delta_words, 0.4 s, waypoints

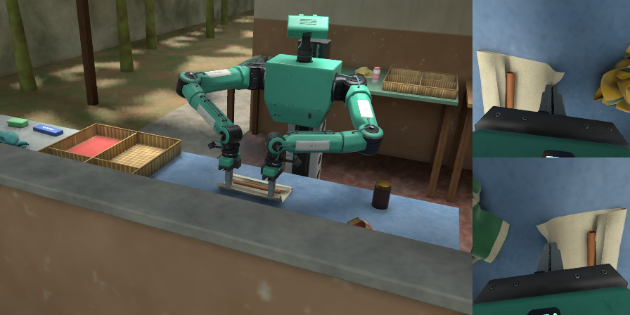R -10 861 1642, -3 100 -7, 40 7 91, 2. L 157 862 1566, -3 100 -7, -39 -8 -92, 2. Base. Camera 903, 1 41 91, 100 -2 0

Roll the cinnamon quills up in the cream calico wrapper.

R right 9 up 24 away 21 tipnear 4 tipleft 2 open 1 L right 10 up 24 away 21 tipnear 4 tipleft 2 open 1 B500500500
